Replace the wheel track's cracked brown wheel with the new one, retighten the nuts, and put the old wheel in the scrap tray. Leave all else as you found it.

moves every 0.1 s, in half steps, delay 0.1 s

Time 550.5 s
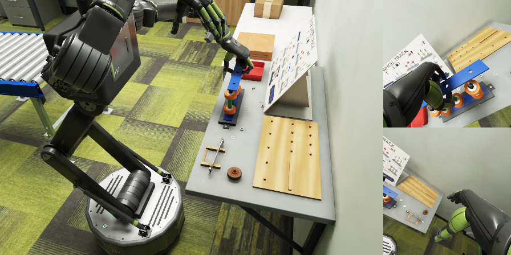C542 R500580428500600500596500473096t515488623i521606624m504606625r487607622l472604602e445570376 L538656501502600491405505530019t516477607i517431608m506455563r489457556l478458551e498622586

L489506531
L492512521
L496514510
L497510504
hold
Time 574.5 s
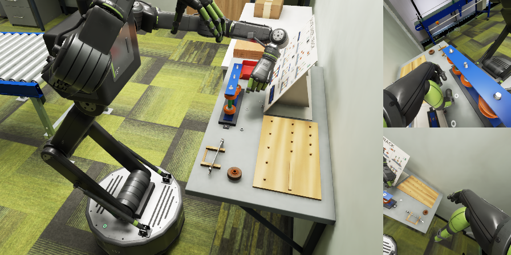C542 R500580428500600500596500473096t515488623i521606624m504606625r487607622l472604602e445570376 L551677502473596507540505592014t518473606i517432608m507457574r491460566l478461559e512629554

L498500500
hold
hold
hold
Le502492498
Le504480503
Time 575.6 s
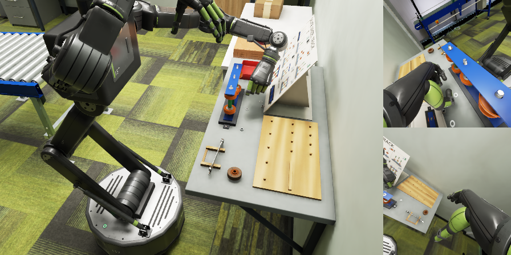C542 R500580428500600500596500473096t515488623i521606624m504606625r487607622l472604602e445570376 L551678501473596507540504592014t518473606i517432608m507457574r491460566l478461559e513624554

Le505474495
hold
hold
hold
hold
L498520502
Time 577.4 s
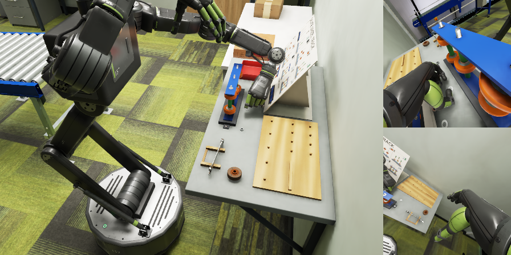C542 R500580428500600500596500473096t515488623i521606624m504606625r487607622l472604602e445570376 L551694502473596507539505592014t518473606i517432608m507457574r491460566l478461559e513628549

L496508499
L498508500
L496510501
L496510501
L496508501
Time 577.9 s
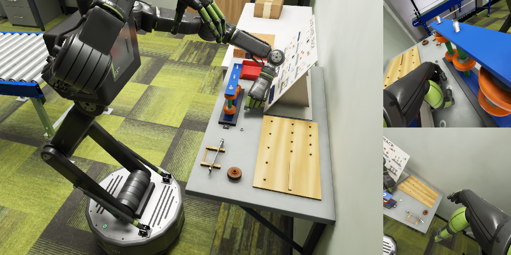C542 R500580428500600500596500473096t515488623i521606624m504606625r487607622l472604602e445570376 L551697502473596507540505592014t518473606i517432608m507457574r491460566l478461559e513629548

L498510500
L498510500
L496510499
L498508500
L498504502
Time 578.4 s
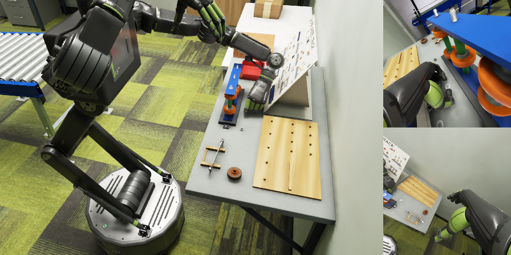C542 R500580428500600500596500473096t515488623i521606624m504606625r487607622l472604602e445570376 L551700502473596507539505592014t518473606i517432608m507457574r491460566l478461559e512631547

hold
hold
hold
L498498500t500498499i500502499
L498500500t500494498i501506497m500500499r499500499l500500499
L496502499t500498499i500502499m499500500r499500500l501500500
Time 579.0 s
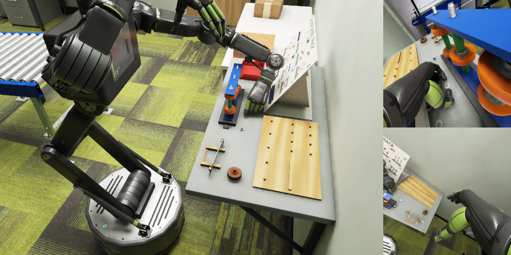C542 R500580428500600500596500473096t515488623i521606624m504606625r487607622l472604602e445570376 L551701502473596507539505592013t518473606i517433608m507457574r491460566l478461559e512632546

L496502499t500495498i501505498m500500498r500500498l501500498
Lt500501501i500500501m500500501r500500501l500500501
L496500501500502500500t500498500i500504499m500500499r500500499l500500499
Lt499504503i499497502m500500502r500500501l500500501
Lr500500501
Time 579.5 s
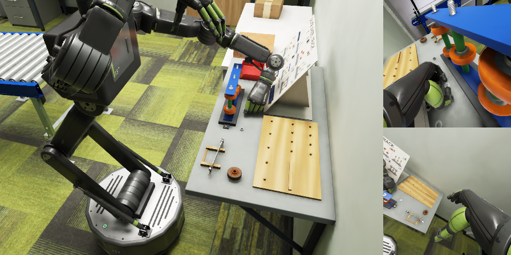C542 R500580428500600500596500473096t515488623i521606624m504606625r487607622l472604602e445570376 L551702502473596507540505592006t518468605i518438606m506457573r490460565l479461559e512632545

Lt500505503
Lt500498501i501505500
Li501505500
Lt500497501i501505500
Lt500497501i500505500
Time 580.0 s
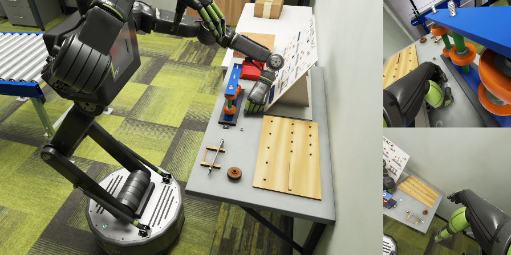C542 R500580428500600500596500473096t515488623i521606624m504606625r487607622l472604602e445570376 L551701502473596507540504591005t518468606i518439608m506457574r490460566l479461559e512632545

L496500499i500505500
Lt500500501i500501499
Lt500500499i501503498m500500499r500500499
Lt500498498i501504497m500500497r500500497l500500497
Ll501500497
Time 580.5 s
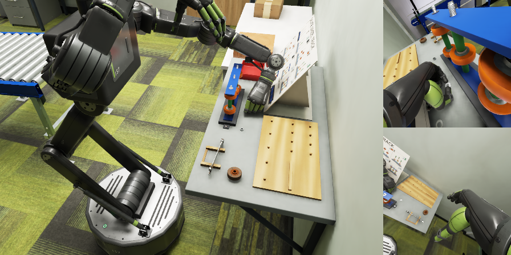C542 R500580428500600500596500473096t515488623i521606624m504606625r487607622l472604602e445570376 L551701502473596507540504591003t518467606i518441608m506457574r490460566l479461559e512632545

Lt500497499i501505498m500500497r500500497
Lm500500497r500500497l501499498
Lm500500497l500500498
Lm500500497r500500497l500500498
Lm500500497l500500498
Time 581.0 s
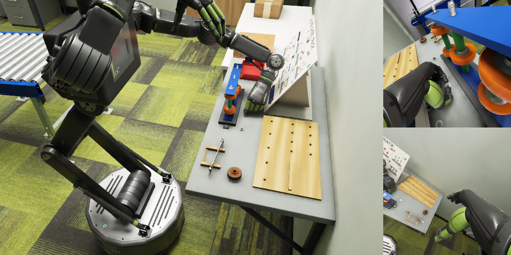C542 R500580428500600500596500473096t515488623i521606624m504606625r487607622l472604602e445570376 L551701502473596507540504591003t518467606i519442608m506457569r490460561l479460555e512632545

hold
L498496500m500499497r500499498l500499498
L496490499
L496482499i500504498r500499499l500499499
L496476501t500498499i500503499m500500501r500499500l500500501
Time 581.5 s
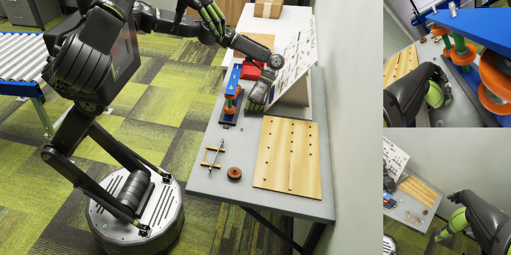C542 R500580428500600500596500473096t515488623i521606624m504606625r487607622l472604602e445570376 L551701502473596507540504591003t518467607i519442608m506456565r490459558l478459552e512632545

L498472502m500500502r500499501
L498470500r500499502l501501502
L496474499m500500502
L496484501
hold
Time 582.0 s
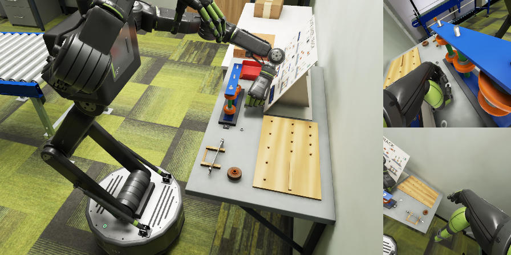C542 R500580428500600500596500473096t515488623i521606624m504606625r487607622l472604602e445570376 L551694502473596507540504591003t518467607i518442609m507456567r490458560l479460554e513628549

hold
hold
L498498500
hold
hold
L500464502
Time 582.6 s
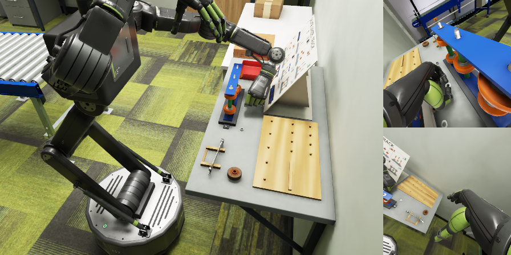C542 R500580428500600500596500473096t515488623i521606624m504606625r487607622l472604602e445570376 L551694502473596507540505591003t518467607i518442609m507456567r490458560l479460554e513628550

L500428502
L500412502e502452523
L498414500e504454513
L496416499e500458514
L494416501e497460516
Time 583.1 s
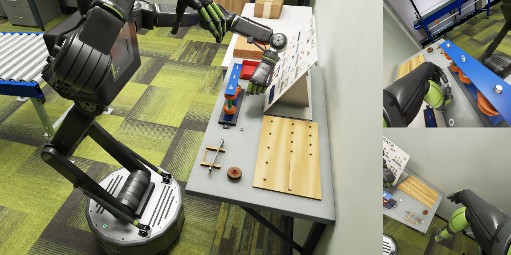C542 R500580428500600500596500473096t515488623i521606624m504606625r487607622l472604602e445570376 L551677502473596507540504591003t518467607i518442609m507456567r490458560l479460554e513619554

L491418503e498464514
L488420502e496464513
L468444507
L449468514
L444492517
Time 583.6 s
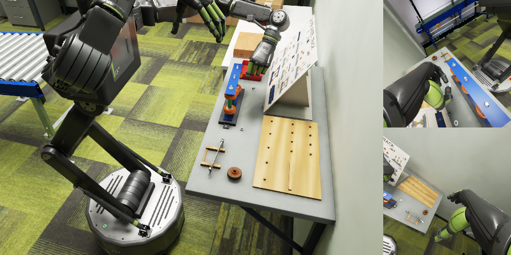C542 R500580428500600500596500473096t515488623i521606624m504606625r487607622l472604602e445570376 L548658503473596507540504591003t518467607i518442609m507456567r490458560l479460554e512609561

L447508516
L462520512
L479522507
L490514500
L496504499
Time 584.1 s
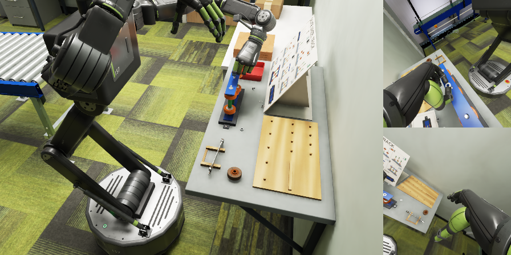C542 R500580428500600500596500473096t515488623i521606624m504606625r487607622l472604602e445570376 L537660507473596507540504591003t518467607i518442609m507456567r490458560l479460554e507610573

Le500494498
hold
hold
hold
hold
